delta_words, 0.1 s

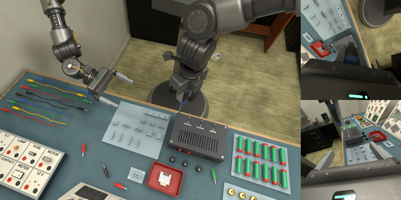R -114 551 372, 89 25 -38, -40 0 -92, 110. L 109 505 331, 0 100 -1, 83 0 56, 29. Base. Camera 719, -1 85 53, 100 2 0

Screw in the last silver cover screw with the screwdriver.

R right 0 L left 1 up 2 away 1 tipaway 1 close 29 B500500500
